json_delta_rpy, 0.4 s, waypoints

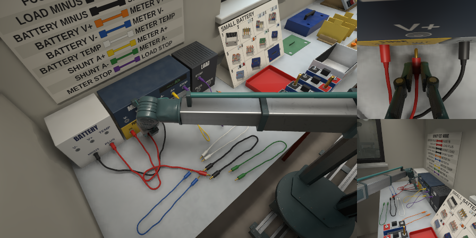R 653 -688 40, 0 -36 -93, -100 0 0, 14. Base. Camera 789 -234 700, -33 -51 -80, -79 61 -6

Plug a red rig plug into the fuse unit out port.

{"arm": {"position": {"x": -2.8, "y": -2.4, "z": 6.8}, "rotation": {"roll": -0.2, "pitch": -0.1, "yaw": -0.1}, "grip": 0.00}}
